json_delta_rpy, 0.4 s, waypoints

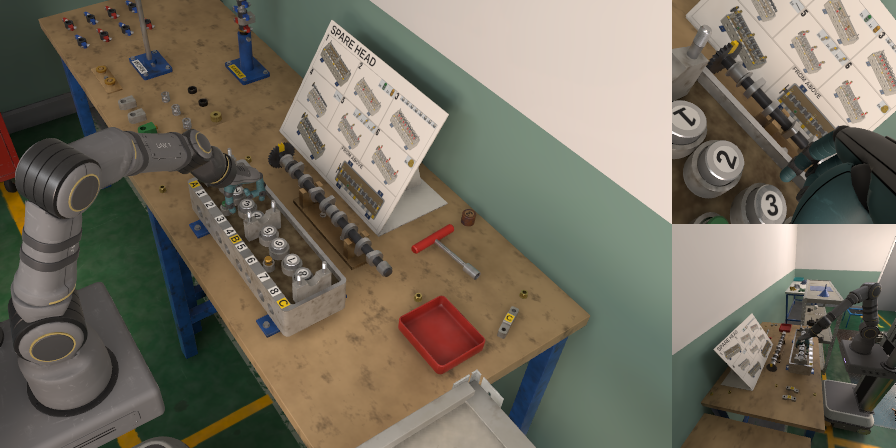R 483 166 114, 0 0 -100, 100 1 0, 35, tips 12 7 104, 12 72 105, 6 37 62. Base. Camera 67 -782 1101, 39 58 -72, 84 -54 2

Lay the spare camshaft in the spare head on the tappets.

{"arm": {"position": {"x": 43.0, "y": -9.3, "z": 33.2}, "grip": 0.44, "thumb": {"thumb_x": 0.1, "thumb_y": 0.1, "thumb_z": 0.0}, "index": {"index_x": 0.1, "index_y": 0.4, "index_z": -0.1}, "middle": {"middle_x": 0.0, "middle_y": 0.5, "middle_z": -0.5}}, "base": {"forward": -0.1, "left": -0.1, "turn_left": 0.0}}
